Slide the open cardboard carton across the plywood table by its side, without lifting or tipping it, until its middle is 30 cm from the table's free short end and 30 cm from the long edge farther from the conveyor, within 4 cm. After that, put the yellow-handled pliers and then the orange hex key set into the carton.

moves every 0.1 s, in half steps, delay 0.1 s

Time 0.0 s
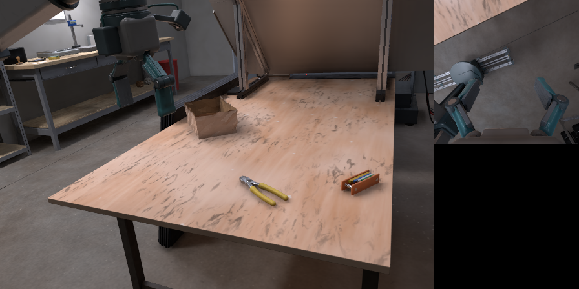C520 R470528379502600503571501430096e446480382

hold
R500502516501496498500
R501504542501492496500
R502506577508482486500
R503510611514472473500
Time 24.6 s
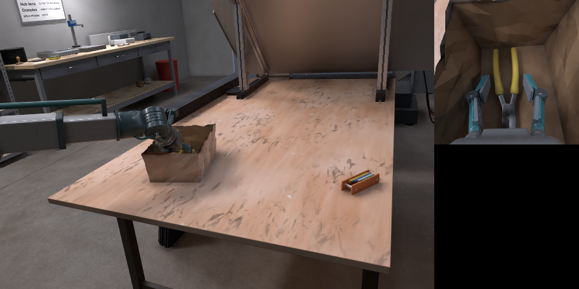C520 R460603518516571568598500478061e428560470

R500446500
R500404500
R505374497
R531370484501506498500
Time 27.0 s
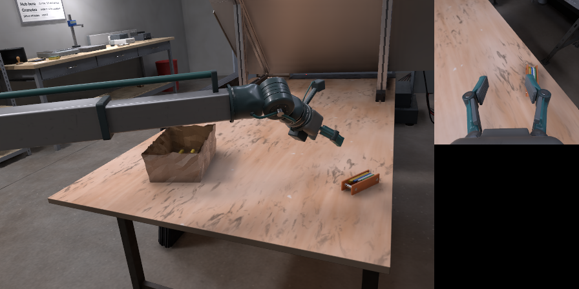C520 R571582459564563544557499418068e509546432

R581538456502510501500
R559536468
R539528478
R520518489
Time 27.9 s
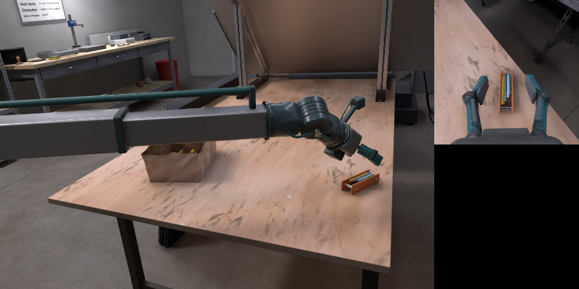C520 R584589452566563542553500415068e521552427

R499530502499504502500
R499548504500506500500
R499556502
R498554501
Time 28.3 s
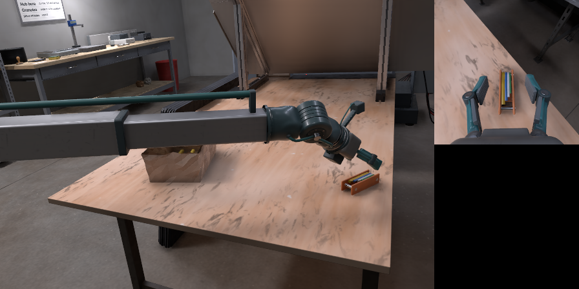C520 R584594453567563540551500414068e521558429

R498546499500502500486
R500532500
R500522500500500500460
R502512501500500500460
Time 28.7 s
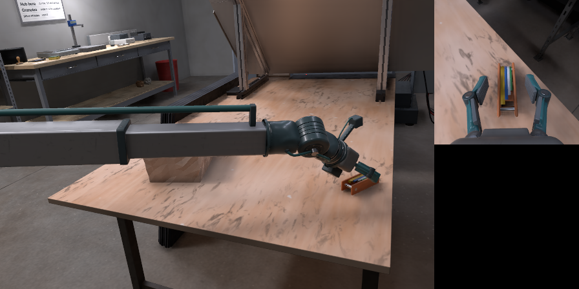C520 R583601453567563539550500414065e520564429

R502506501500500500460
R502502501500500500460
R499500502500500500464
hold
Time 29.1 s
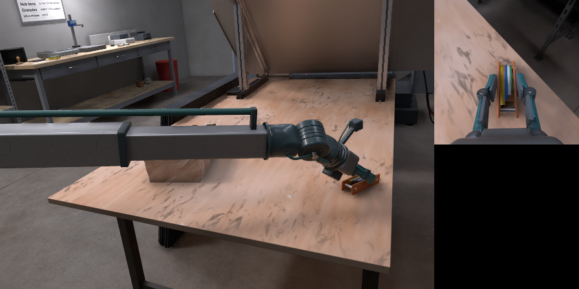C520 R584602453567563539550500414035e521564429

hold
hold
R500482500
R500462500
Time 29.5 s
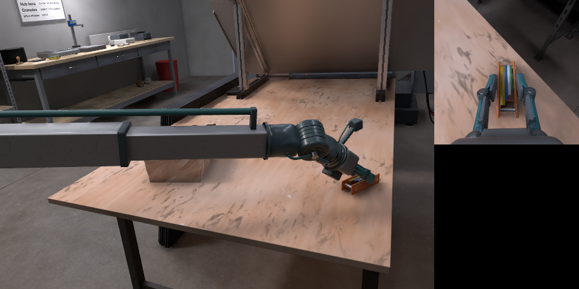C520 R584602453567563539550500414035e520564429

R501430498
R501410498
R500412500
R500428500
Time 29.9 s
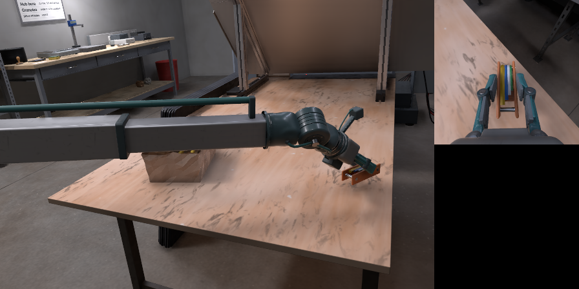C520 R584589453567563539550500414035e521552429

R500456500
hold
hold
hold
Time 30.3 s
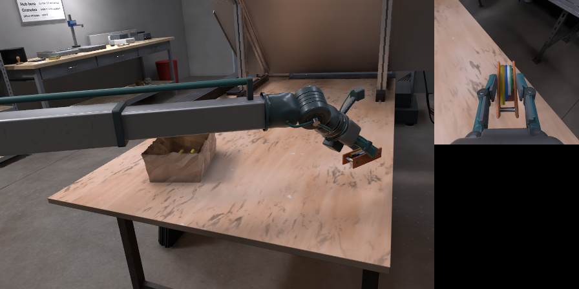C520 R584584453567563539550500414035e520547429

R475496514500498500500
R448494531500496500500
R413488553498490501500
R391482565498484501500
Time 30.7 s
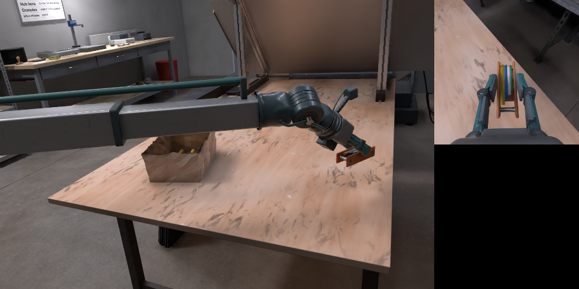C520 R576583457566563541553500415035e514547432

R376478574498478501500
R370476578499476502500
R369474578499474502500
R369472578499474502500
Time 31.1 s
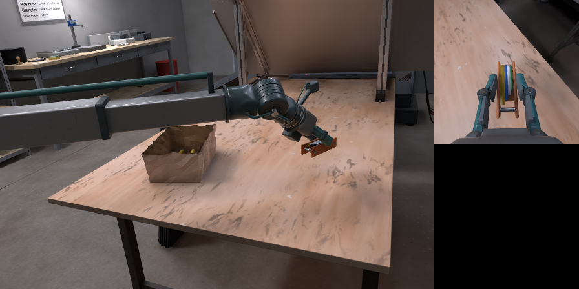C520 R552579472559564549565500424035e496543440

R368472580499474502500
R370472578499474502500
R370472578500472500500
R370470578500472500500
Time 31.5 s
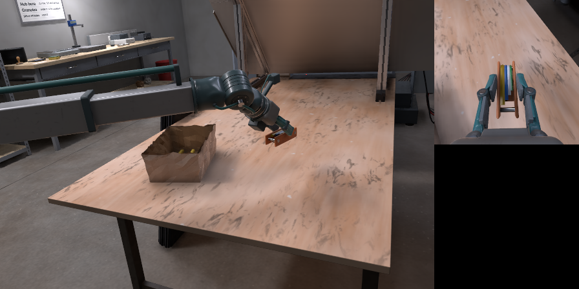C520 R530574486550565558576499435035e479538448

R369470578500470500500
R368472580500470500500
R369474578501470498500
R369476578501468498500
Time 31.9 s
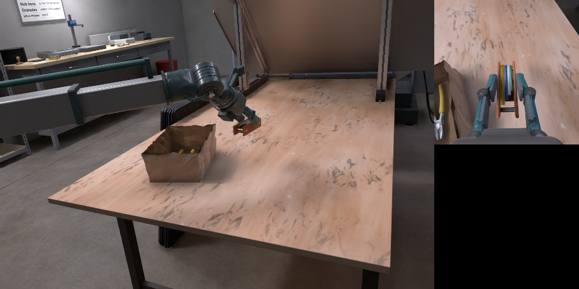C520 R507569500540565565586499449035e462534456

R369478578501466498500
R369482578502464501500
R376490574502464501500
R384500568501466502500
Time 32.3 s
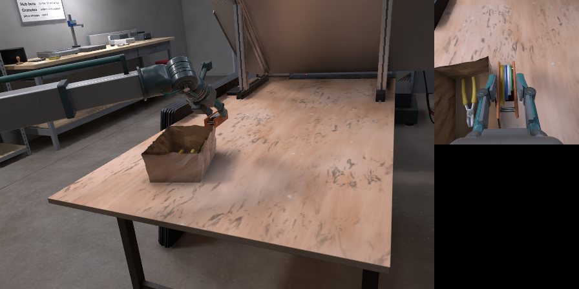C520 R487567511527564572594499466035e448532463

R404518554501474502500
R426538544501482502500
R457564528499490502500
R481584517
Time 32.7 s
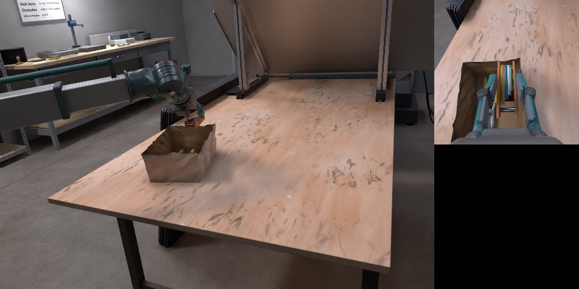C520 R473572520517564575597500478035e440537469

R497598510
R502600509
R502594507
R502586507
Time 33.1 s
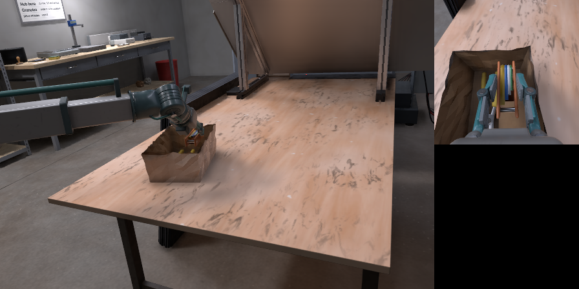C520 R473591522517564575598500478035e440551470

R502570507
R500556506
R499538504
R499522502
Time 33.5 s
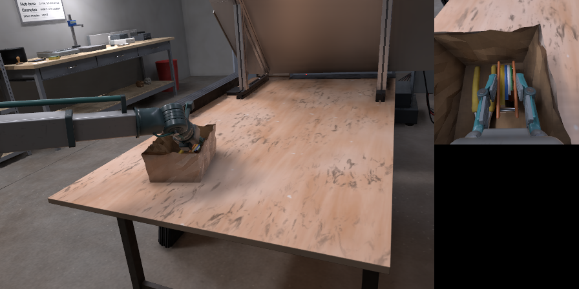C520 R473600523517564575598500478035e441560472

hold
R500504500500500500514
R500502500500500500510
R500500500
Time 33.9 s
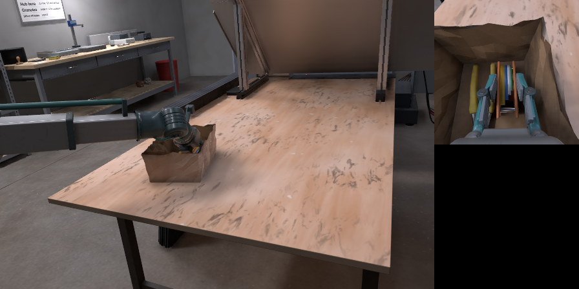C520 R473601523517564575598500478039e441562472

hold
hold
hold
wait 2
R500480500
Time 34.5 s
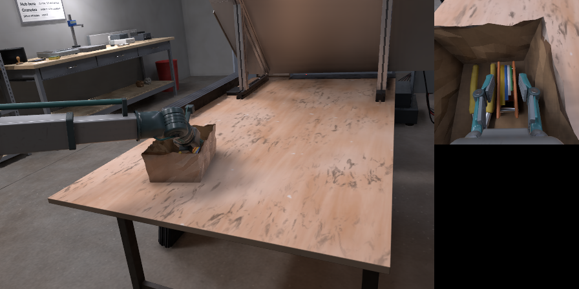C520 R473601523517564575598500478045e441561472

R500458500
R500428500
R500404500
R500386500
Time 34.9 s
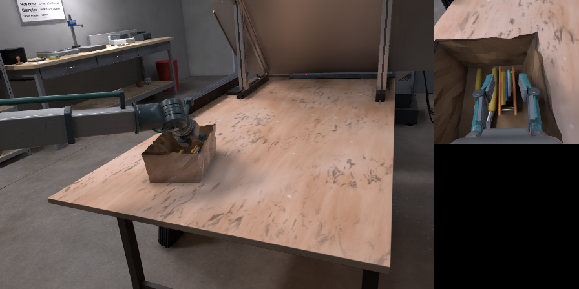C520 R473588523517564575598500478045e440552472

R499376498500500500540
R497374489500500500540
R496376478500500500540
R492386461500500500540
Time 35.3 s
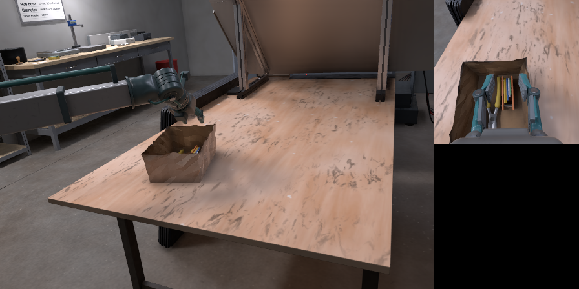C520 R473567520517565574598500478056e440534470

R490400447502500501540
R488426445502500501534
R488450453
R493474471
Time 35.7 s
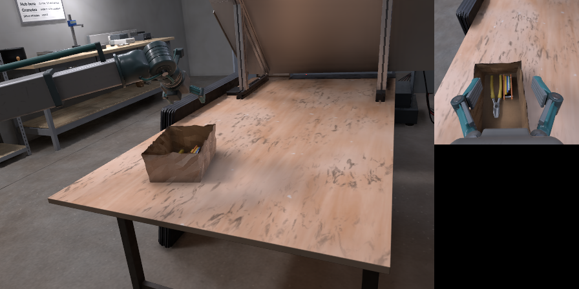C520 R471555512517564575598500478096e438522462

hold
hold
hold
hold
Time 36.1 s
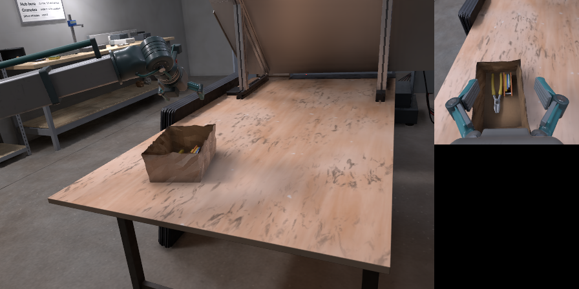C520 R471554511517564575598500478096e437521461

hold
hold
hold
hold
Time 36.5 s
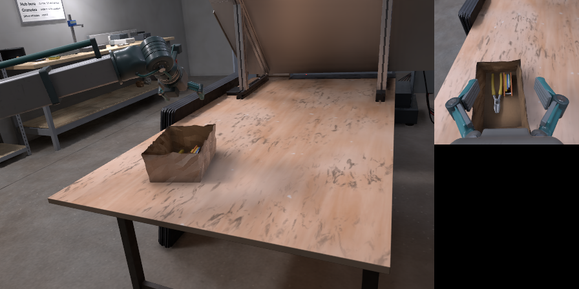C520 R471554511517564575598500478096e437521461

hold
hold
hold
hold
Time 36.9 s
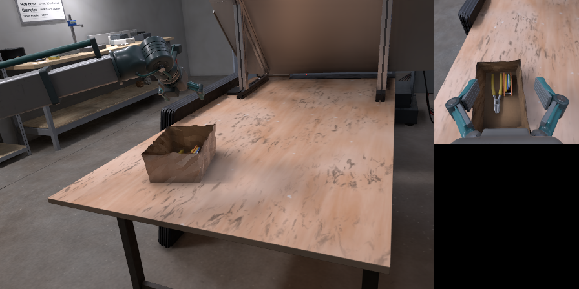C520 R471554511517564575598500478096e437521461

done
